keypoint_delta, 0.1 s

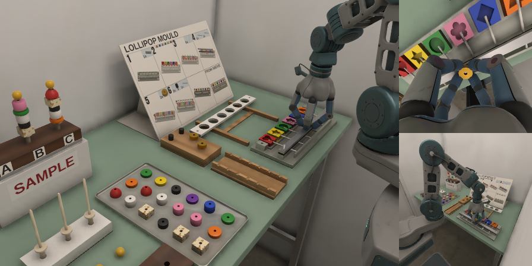R 360 526 948, 0 100 0, 92 0 -40, 21, tips 0 -19 157, 20 0 157, 0 20 157, -20 0 157. Base. Camera 1434, 2 52 85, 100 -4 0

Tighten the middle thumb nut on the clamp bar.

R501499499513500495486500507t500510496i486500493m500486493r513500494 B500500500
